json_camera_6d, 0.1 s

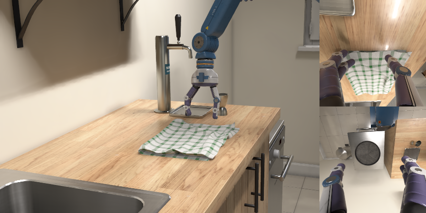R 375 -466 1904, 4 97 23, -40 23 -89, 126, tips 0 -75 146, 12 74 147, -12 74 147. L 152 18 1526, -2 100 1, 91 2 -42, 79, tips 0 39 154, 12 -65 148, -12 -50 146. Camera 1340, -4 -97 -23
{"right": {"position": [0.375, -0.466, 1.904], "rotation": [0.914, 0.060, -0.402, -0.405, 0.228, -0.885], "gripper": 0.126, "thumb": [0.000, -0.075, 0.146], "index": [0.012, 0.074, 0.147], "middle": [-0.012, 0.074, 0.147]}, "left": {"position": [0.152, 0.018, 1.526], "rotation": [0.415, -0.007, 0.910, 0.910, 0.020, -0.415], "gripper": 0.079, "thumb": [0.000, 0.039, 0.154], "index": [0.012, -0.065, 0.148], "middle": [-0.012, -0.050, 0.146]}}

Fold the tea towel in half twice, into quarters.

{"right": {"position": [0.375, -0.466, 1.904], "rotation": [0.913, 0.060, -0.402, -0.405, 0.228, -0.885], "gripper": 0.126, "thumb": [0.000, -0.075, 0.146], "index": [0.012, 0.074, 0.147], "middle": [-0.012, 0.074, 0.147]}, "left": {"position": [0.151, 0.018, 1.525], "rotation": [0.409, -0.010, 0.912, 0.912, 0.017, -0.409], "gripper": 0.071, "thumb": [0.000, 0.033, 0.153], "index": [0.012, -0.059, 0.148], "middle": [-0.012, -0.050, 0.146]}}
